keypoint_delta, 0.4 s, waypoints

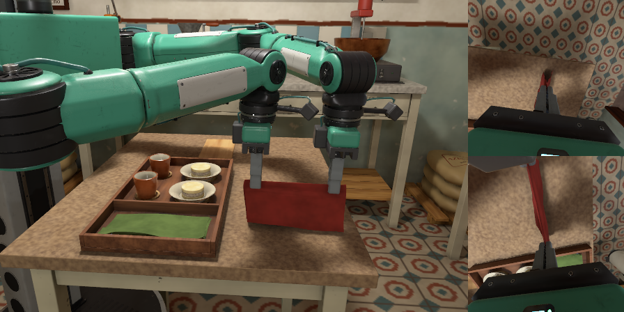R 45 279 641, 0 100 0, -12 0 -99, 2. L 191 281 626, 0 100 0, -12 0 -99, 2. Base. Camera 373, 0 34 94, 100 -1 0

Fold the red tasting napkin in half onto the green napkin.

R490452500498501505497501496 L490452502501501495502501503 B500500500
